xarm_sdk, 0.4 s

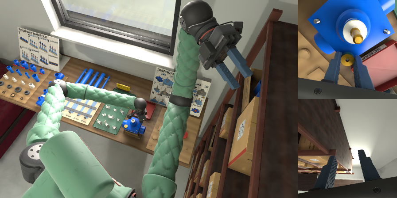R 423 -305 1091, -63 -76 -13, 4 -20 98, 40. L 662 106 116, 0 0 -100, 70 72 0, 23. Base. Camera 46 -250 1482, 49 23 -84, 44 -90 1
right.set_servo_cartesian([422.6, -305.2, 1090.9, 97.5, 8.7, -38.5])
right.set_gripper_position(313)
left.set_servo_cartesian([661.8, 106.4, 115.7, -180.0, 0.1, 135.9])
left.set_gripper_position(181)
base.move(0.0, 0.0, 0.0)

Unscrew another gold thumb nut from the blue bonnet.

right.set_servo_cartesian([422.9, -305.1, 1090.8, 97.5, 8.7, -38.5])
left.set_servo_cartesian([661.3, 106.1, 115.1, -179.9, 0.0, 188.9])
left.set_gripper_position(112)
